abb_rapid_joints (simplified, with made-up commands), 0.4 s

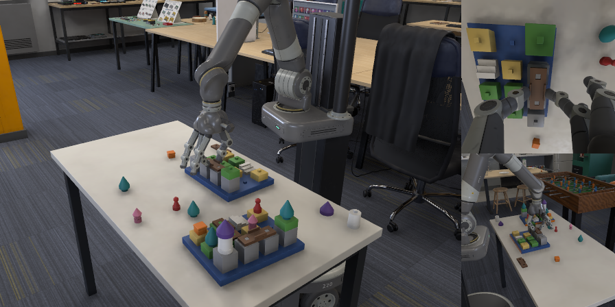R joints -21 19 8 116 -18 53 1, 473 221 97, 0 0 -100, 96 29 0, 26, tips 0 -27 176, 30 95 176, 0 22 178, -30 95 176. Torso joints 630. Base. Camera 854 1399 684, -32 -85 -42, -94 35 0
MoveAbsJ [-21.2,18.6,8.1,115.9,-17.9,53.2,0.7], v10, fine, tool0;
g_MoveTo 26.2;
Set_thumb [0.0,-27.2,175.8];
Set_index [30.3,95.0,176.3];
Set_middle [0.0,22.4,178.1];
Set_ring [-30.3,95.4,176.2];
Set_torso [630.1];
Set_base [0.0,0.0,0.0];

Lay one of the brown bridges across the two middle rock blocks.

MoveAbsJ [-21.2,18.7,8.1,116.0,-17.8,53.0,0.8], v10, fine, tool0;
g_MoveTo 33.1;
Set_thumb [0.0,-31.1,176.0];
Set_index [30.3,95.2,176.3];
Set_middle [0.0,26.4,178.3];
Set_ring [-30.3,95.3,176.2];
Set_base [0.2,0.0,0.0];
